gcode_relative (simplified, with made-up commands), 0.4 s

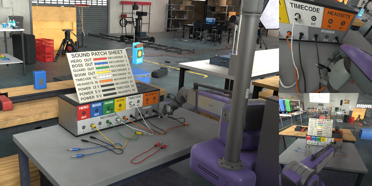R 733 -110 81, 7 40 -91, 95 -32 -6, 0, tips 18 37 105, 20 55 103, 7 32 71, -8 29 64, -17 31 57. Base. Camera -682 967 751, 81 -51 -28, -53 -85 4

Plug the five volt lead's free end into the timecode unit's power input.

G91 G1 X15.8 Y8.5 Z13.0 A0.3 B1.2 C-14.6 S0.2
